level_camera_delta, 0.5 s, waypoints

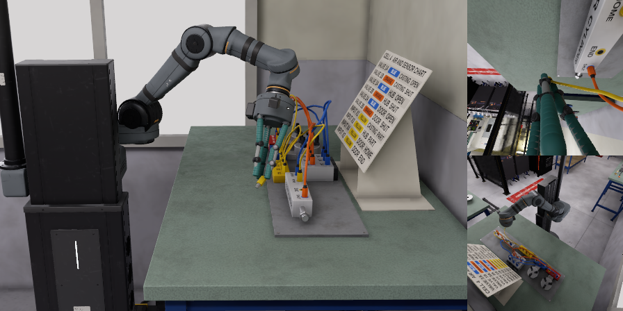R 67 470 1383, -21 84 -51, 74 47 47, 18. Base. Camera 1444, 0 29 96, 100 1 0

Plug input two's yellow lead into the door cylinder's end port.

R519477526528536451482
